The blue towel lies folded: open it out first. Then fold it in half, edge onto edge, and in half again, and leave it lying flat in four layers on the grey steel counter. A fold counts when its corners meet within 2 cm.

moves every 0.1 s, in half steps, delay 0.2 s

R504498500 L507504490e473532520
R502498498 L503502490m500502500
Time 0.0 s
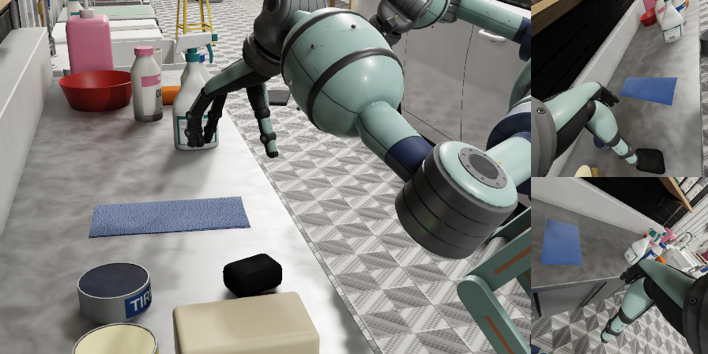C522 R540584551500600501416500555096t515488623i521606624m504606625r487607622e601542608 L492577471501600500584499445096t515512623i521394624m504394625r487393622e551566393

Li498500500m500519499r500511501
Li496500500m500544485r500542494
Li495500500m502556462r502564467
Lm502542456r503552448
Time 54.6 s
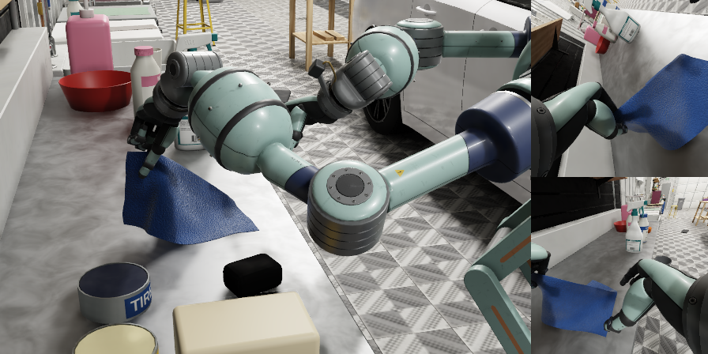C522 R503598518444581482469500595051t515502625i515592625m506543574r490540566e581560571 L451598501459590488531501405000t514466625i517451625m507454562r489456556e529583426

hold
hold
hold
hold
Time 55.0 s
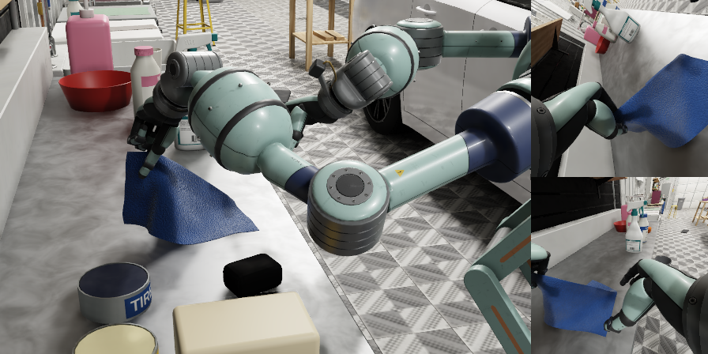C522 R503598518444581482469500595051t515502625i515592625m506543574r490540566e580560571 L451598501459590488531501405000t514466625i517451625m507454562r489456556e529583426

hold
hold
hold
hold
hold
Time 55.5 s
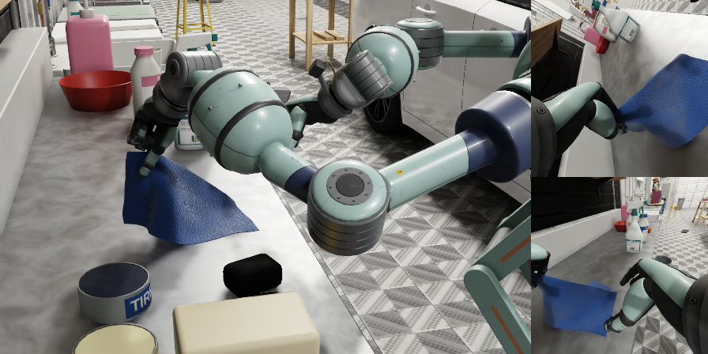C522 R503598518444581482469500595051t515502625i515592625m506543574r490540566e580560571 L451598501459590488531501405000t514466625i517451625m507454562r489456556e529583426

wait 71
R492498526500490500500i500499500
R478500553500478502500t500503500i500496500
R471502568498474504500t500507500i500493500
R472506566498472504500t500510500i500490500
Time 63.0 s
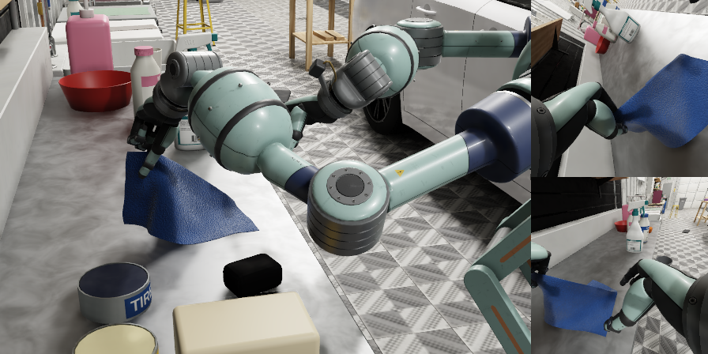C522 R502598521445581479464500593051t515502625i515591625m506543574r490540566e582560578 L451598501459591488531501405000t514466625i517451625m507454562r489456556e529583426

R470510560498468504500t500510500i500489500
R466514554498466504500t500510500i500489500
R469516544498466504500t500510500i500490500
R473518538498464504500t500509500i500495500
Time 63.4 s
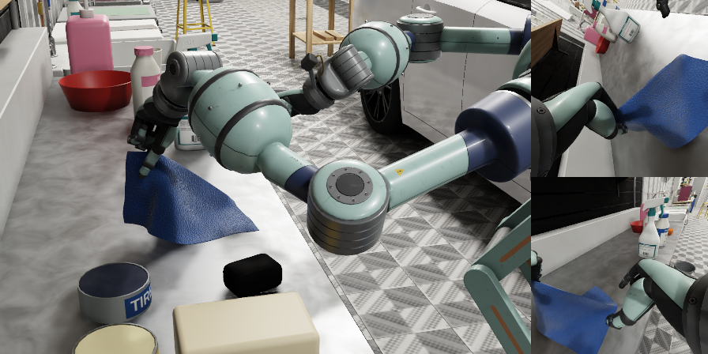C522 R495600535449579466445500583034t515512625i515580625m506543574r490540566e587561594 L451598501459590488531501405000t514466625i517451625m507454562r489456556e529583426

R480522527498466504500t500499500i500497500
R487528515498470504500t500509498i501487497m500500498r500500499
R488538497500480502500t500501500i500498500m500501500r500500501
R487546483t500506499i500495499r500501500
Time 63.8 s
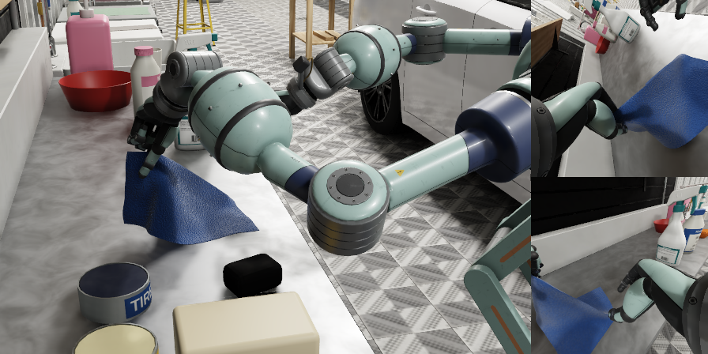C522 R489605541458577453426500567024t515519625i515572625m506543574r490540566e592565602 L451598501459590488531501405000t514466625i517451625m507454562r489456556e529583426

R488546475t500499500i499506501m500500502r500500501
R489540477t500499500m500500501
R495524484
hold
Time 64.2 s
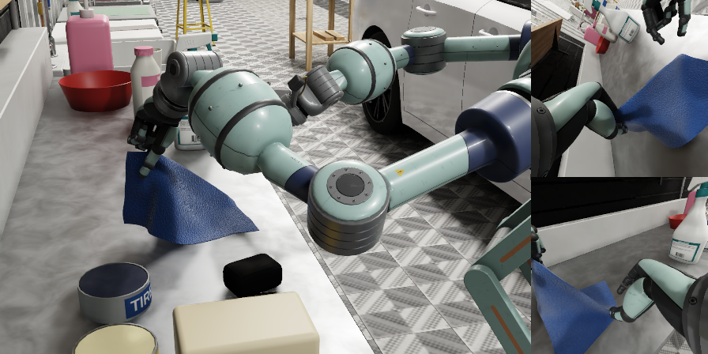C522 R486613539460577450422500562017t515524624i515568625m506544574r490541566e591569599 L451598501459590488531501405000t514466625i517451625m507454562r489456556e529583426

hold
hold
hold
hold
R504500500
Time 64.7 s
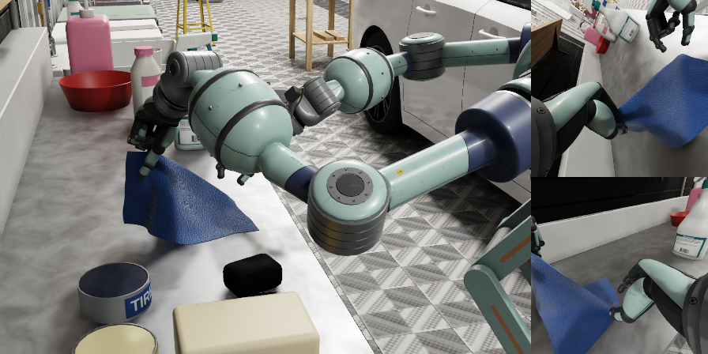C522 R485616537460577450422500562020t515522624i515571625m506544574r490540566e590571597 L451598501459590488531501405000t514466625i517451625m507454562r489456556e529583426

hold
R504500500
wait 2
R497508484
R492518471
R492526467
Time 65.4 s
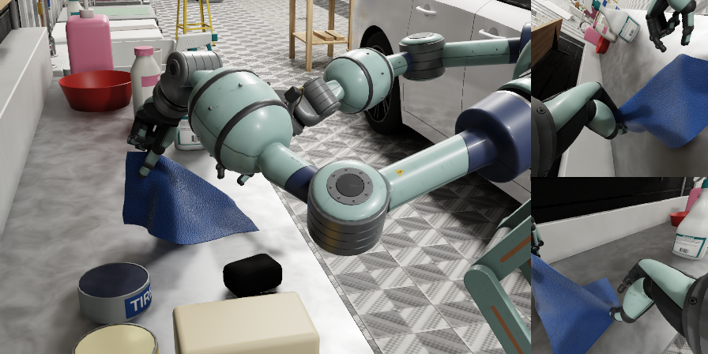C522 R485617538460577450422500562020t515522624i515571625m506544574r490540566e589572596 L451598501459590488531501405000t514466625i517451625m507454562r489456556e529583426

R492526471
R493526478
R495524484
R497522490
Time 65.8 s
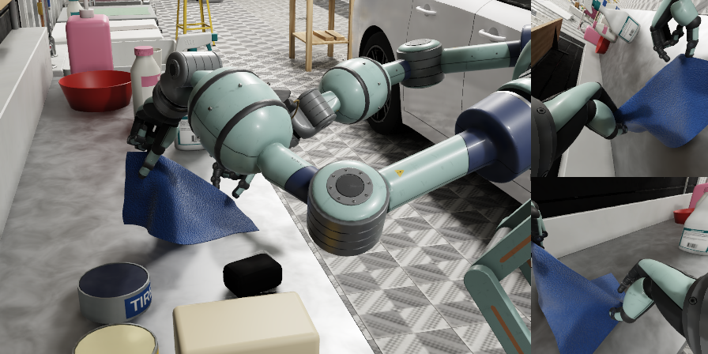C522 R482622531460577450422500562020t515522624i515571625m506544574r490540566e587575589 L451598501459590488531501405000t514466625i517451625m507454562r489456556e529583426

R499520492
R500510494
R504502496
hold
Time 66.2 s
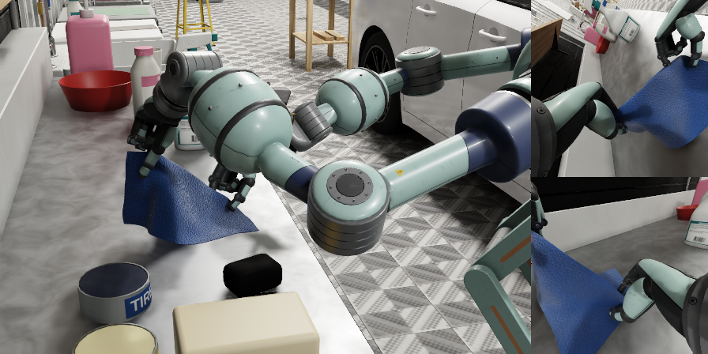C522 R481627530460577450422500562020t515522624i515571625m506544574r490540566e586578587 L451598501459590488531501405000t514466625i517451625m507454562r489456556e529583426

hold
hold
hold
hold
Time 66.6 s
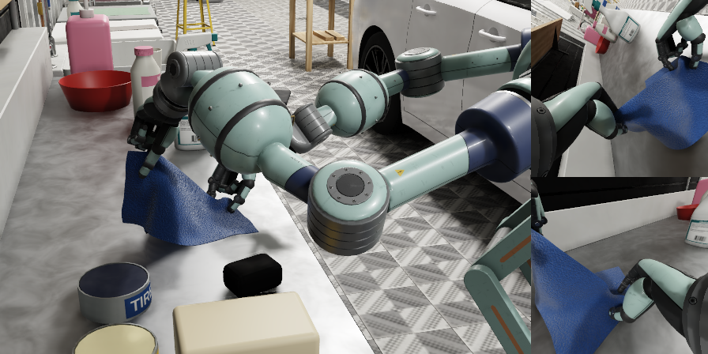C522 R481627529460577450422499562020t516522624i515571625m506544574r490540566e586578586 L451598501459590488531501405000t514466625i517451625m507454562r489456556e529583426

Rt499504500i500497500
Ri500496500
Rt499505500
Rt500504500i500496500
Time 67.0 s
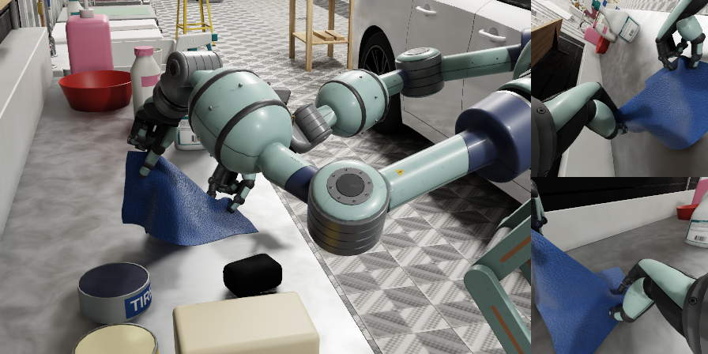C522 R481627529460577450422499562018t516524624i515570625m506544574r490540566e586578586 L451598501459590488531501405000t514466625i517451625m507454562r489456556e529583426

Rt500504500i500496500
Rt499504500i500496500
Rt499504500i500496500
Rt499504500i500496500
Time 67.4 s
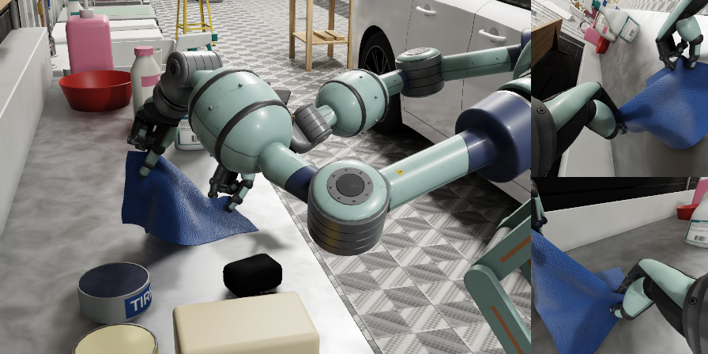C522 R481627529460577450422500562011t516529624i516565625m506544574r490540566e586578586 L451598501459590488531501405000t514466625i517451625m507454562r489456556e529583426

Rt499504500i500496500
Rt499504500i500495500
Rt499505500i500495500
Rt499505500i500495500
